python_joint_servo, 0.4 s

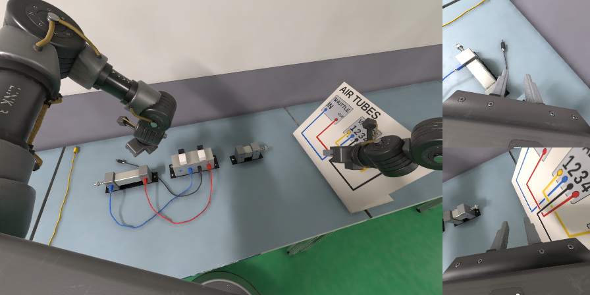R joints 101 50 -121 117 -35 -34 -51, 592 -277 177, 64 17 -75, 26 -97 0, 32. L joints 106 24 -143 113 -75 -21 62, 511 402 136, 25 55 -79, 91 -42 -1, 32. Torso joints 778. Base. Head 12 50. Camera 126 15 670, 64 13 -76, 20 -98 0
right.servo_j([1.755, 0.865, -2.118, 2.043, -0.617, -0.591, -0.885])
right.gripper.move(0.032)
left.servo_j([1.856, 0.419, -2.490, 1.964, -1.309, -0.370, 1.083])
left.gripper.move(0.032)
torso.move(0.778)
base.move(0.000, 0.000, 0.000)
head.move(0.201, 0.864)

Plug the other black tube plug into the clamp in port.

right.servo_j([1.752, 0.864, -2.118, 2.041, -0.614, -0.592, -0.887])
left.servo_j([1.740, 0.579, -2.499, 1.643, -1.291, -0.326, 0.984])
torso.move(0.779)
head.move(0.200, 0.864)
